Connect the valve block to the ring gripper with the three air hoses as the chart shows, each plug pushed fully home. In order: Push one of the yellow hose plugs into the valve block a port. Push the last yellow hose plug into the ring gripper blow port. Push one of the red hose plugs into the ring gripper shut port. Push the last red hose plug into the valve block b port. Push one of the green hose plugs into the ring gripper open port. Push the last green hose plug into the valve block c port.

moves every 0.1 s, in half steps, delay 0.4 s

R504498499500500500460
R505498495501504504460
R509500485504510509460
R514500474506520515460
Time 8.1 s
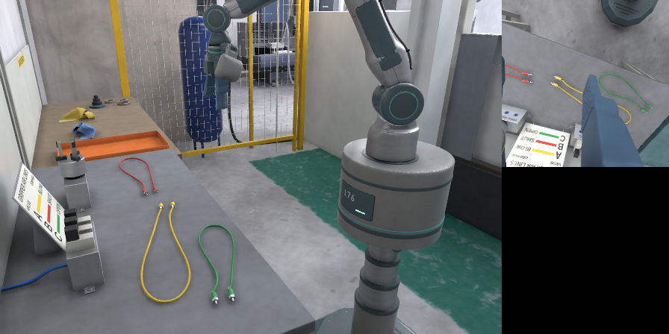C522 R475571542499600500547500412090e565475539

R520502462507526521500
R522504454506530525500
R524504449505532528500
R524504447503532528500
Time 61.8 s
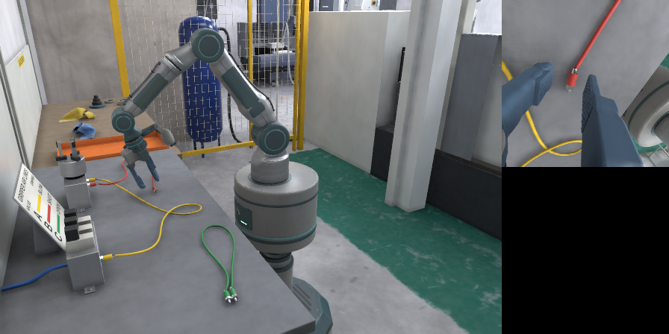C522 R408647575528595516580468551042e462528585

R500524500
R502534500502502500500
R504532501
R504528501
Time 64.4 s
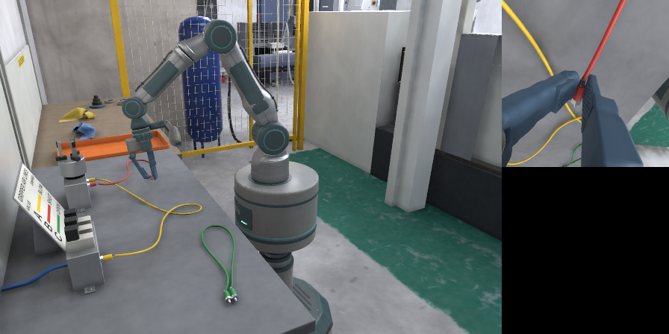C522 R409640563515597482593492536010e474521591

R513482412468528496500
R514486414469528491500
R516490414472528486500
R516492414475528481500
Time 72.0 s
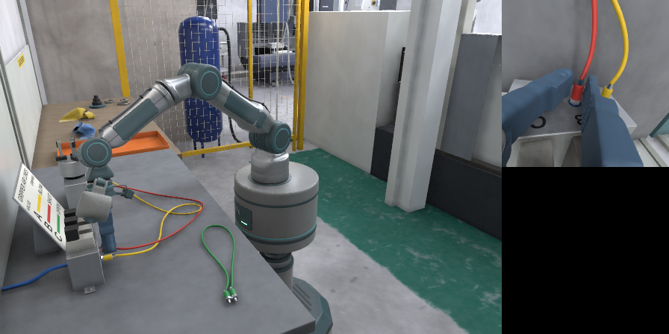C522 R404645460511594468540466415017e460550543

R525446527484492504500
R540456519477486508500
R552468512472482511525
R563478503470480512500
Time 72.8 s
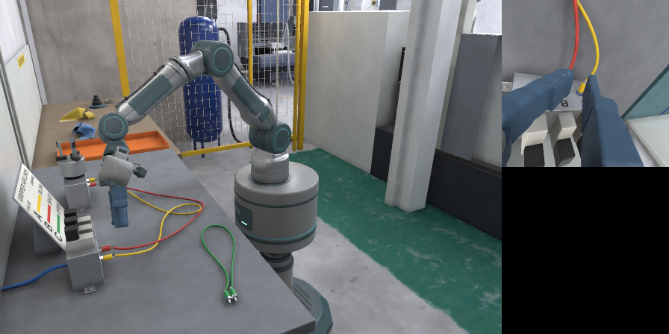C522 R414630465509587452551455427019e469535555

R565494496476474520500
R566496494479472522500
R566498494483472523500
R566498494487470524500
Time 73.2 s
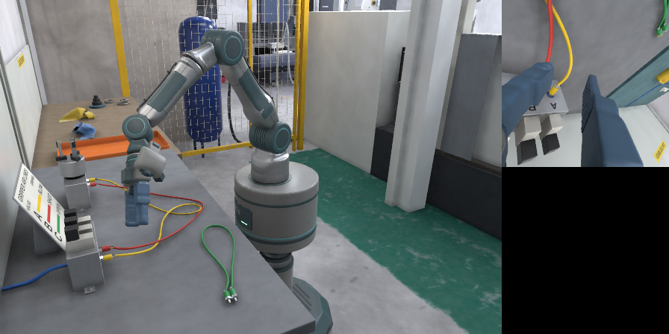C522 R427628464509577437566448446042e477528561

R567498496491468523500
R567500496497468523500
R565504496504470526500
R565508498509472527500
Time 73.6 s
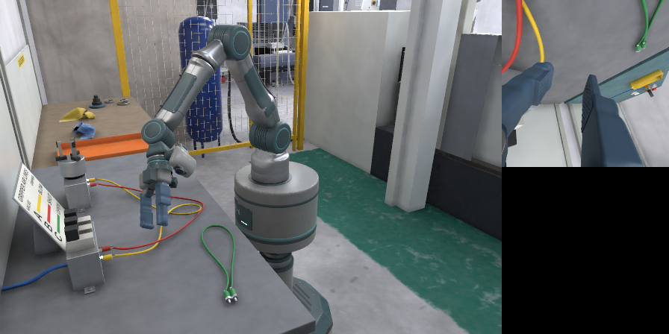C522 R440628462510569429583454467042e483524564

R565510498513472526500
R564512499517474527500
R564516499519476526500
R562520499521478526500
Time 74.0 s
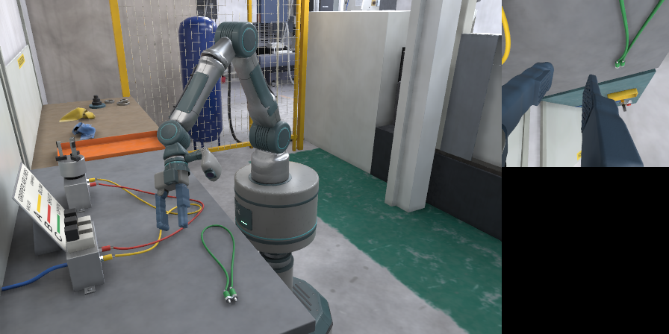C522 R454629461513571431595470487042e488522564

R558524500523478525500
R552532502525480525500
R548538503526480522500
R534542504528482522500
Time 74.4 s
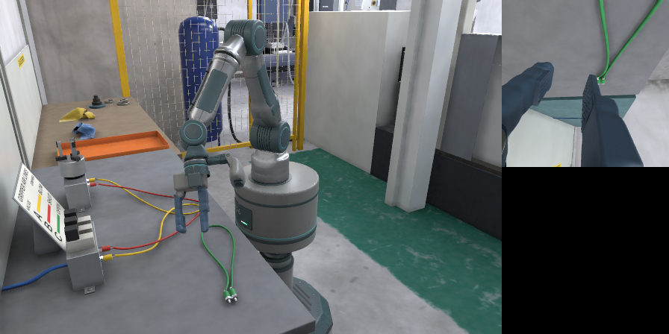C522 R467632460510581442599489502042e495521563

R520540505528482522500
R508532506523486517500
R503520505515490511500
R501510506508496506500
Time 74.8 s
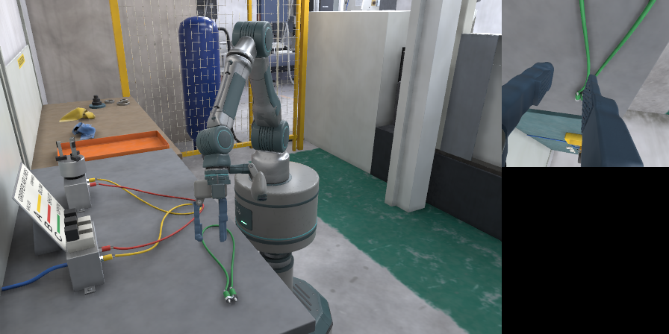C522 R477640460502591458599505516042e500522558

hold
hold
hold
R499504502500500498460
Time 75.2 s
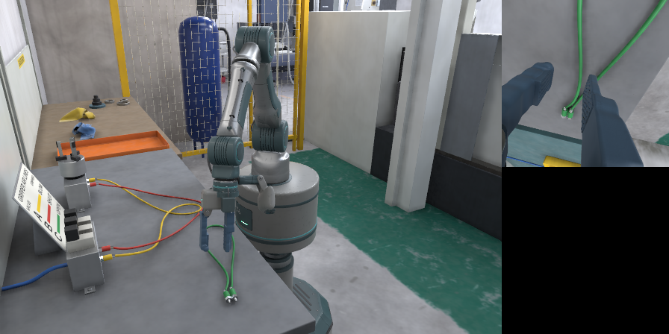C522 R479646460496596471596512525042e502525551

R497512503500500498460
R496520501500500500460
R500524498500498500467
R501524496
R499522496
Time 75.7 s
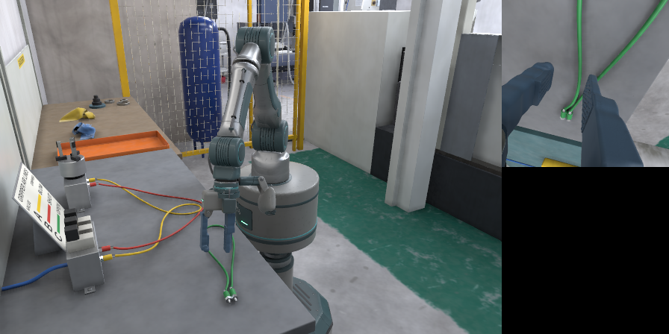C522 R479647460495596472596512525042e502526550

R500514498
R500506498
R496500493
R492500483
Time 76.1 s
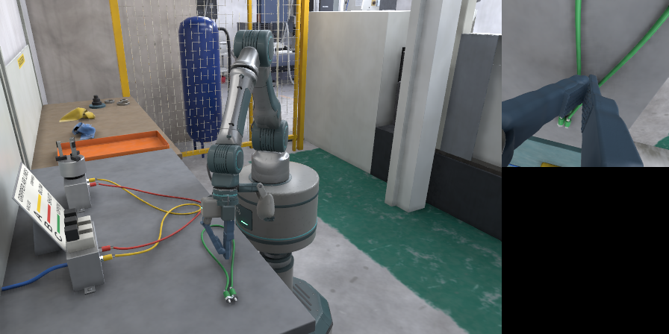C522 R478652460496596472596512526000e501528547

R485498471
R480498460
R479496458
R481498464
